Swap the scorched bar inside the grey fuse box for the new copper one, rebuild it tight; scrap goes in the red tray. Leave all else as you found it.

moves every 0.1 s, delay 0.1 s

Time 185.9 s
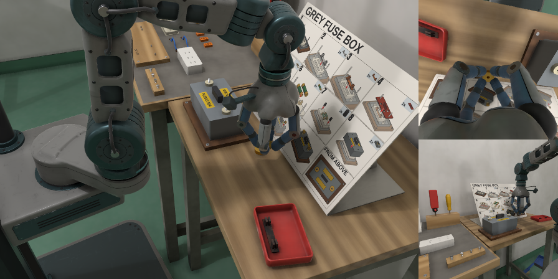C541 R527637409501600500522500598019t500481656i519500656m500519656r481500657e457556397

R480484528500446501500
R480484527500446501500
R479484527500446500500
R479485528500447500500
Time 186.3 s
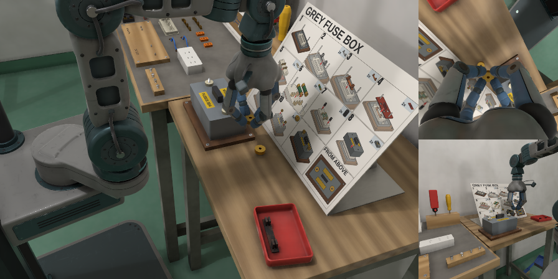C541 R519629421500600500447500585019t500481656i519500656m500519656r481500657e452556395

R479487527500448501500
R481491526500452501500
R486502520500462500500
R490511513500473500500
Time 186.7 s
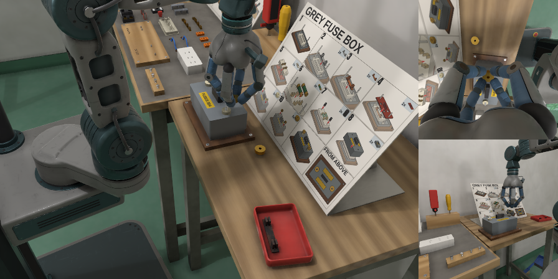C541 R509624433501600500402501519019t500481656i519500656m500519656r481500657e448556394

R495513507501486501500
R498511503501495501500
R500507500
Rt500507497r515499492
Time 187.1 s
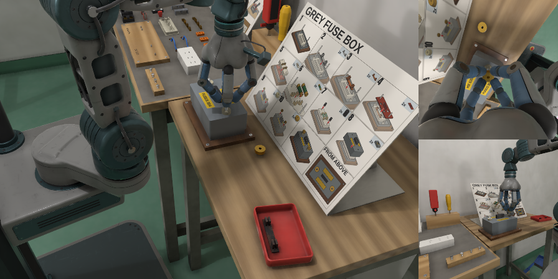C541 R507629436500600500400500500019t500481656i519500656m500519656r481500657e449556394

hold
hold
hold
R501500499
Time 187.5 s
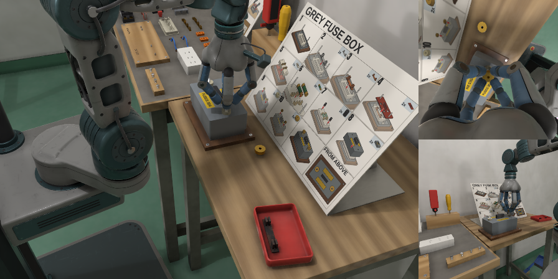C541 R507629436500600500400500501019t500481656i519500656m500519656r481500657e449556394

R501502499
R501503500
R500504500
R500505500
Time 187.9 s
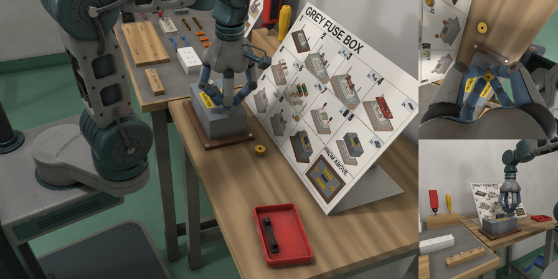C541 R508630435500600500400500501019t500481656i519500656m500519656r481500657e449556394

R500505500
R500504500
R500505500
R500505500
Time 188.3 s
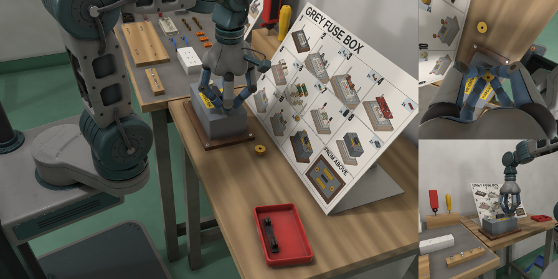C541 R508632435500600500400500501019t500481656i519500656m500519656r481500657e449556395

hold
R500500500
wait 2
Ri487499494m500489495r514499493
Ri487499494r514499493
Ri487499494r514499493
Ri487499494r514499493
R501500499500507500500t500509496i485499492m500486493r517499491
